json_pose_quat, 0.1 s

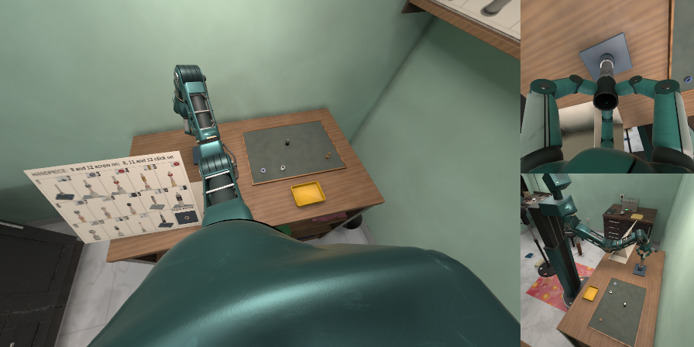R 669 24 987, 0 0 -100, -86 -51 0, 28, tips 0 -24 135, 18 10 136, -19 11 135. Base. Camera 98 -25 1493, 48 -19 -86, -36 -93 0
{"arm": {"position": [0.669, 0.024, 0.987], "rotation": [0.001, -0.870, 0.494, -0.001], "gripper": 0.028, "thumb": [0.000, -0.024, 0.135], "index": [0.018, 0.010, 0.136], "middle": [-0.019, 0.011, 0.135]}, "base": [0.000, 0.000, 0.000]}

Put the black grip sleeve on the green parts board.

{"arm": {"position": [0.667, 0.021, 1.017], "rotation": [0.000, -0.870, 0.494, 0.001], "gripper": 0.014, "thumb": [0.000, -0.019, 0.133], "index": [0.009, 0.005, 0.130], "middle": [-0.009, 0.005, 0.130]}}
